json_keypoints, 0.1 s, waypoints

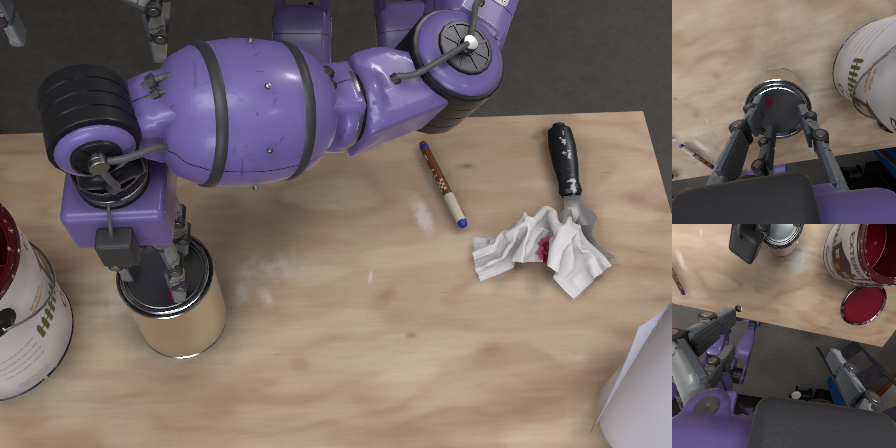R 392 -291 1153, 0 0 -100, 0 -100 0, 128. L 570 -249 1005, 0 0 -100, 0 -100 0, 42. Camera 965 -70 1776, -49 2 -87, 4 100 0
{"right": {"points": [391.7, -291.0, 1273.4, 391.7, -217.1, 1153.4, 391.8, -365.0, 1153.5]}, "left": {"points": [569.8, -249.1, 1124.9, 570.2, -279.6, 1004.8, 570.0, -217.5, 1005.0]}}

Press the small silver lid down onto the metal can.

{"right": {"points": [391.9, -291.2, 1273.1, 391.9, -217.2, 1153.1, 392.0, -365.2, 1153.1]}, "left": {"points": [570.6, -249.1, 1114.7, 570.6, -280.3, 994.7, 570.5, -218.2, 994.6]}}
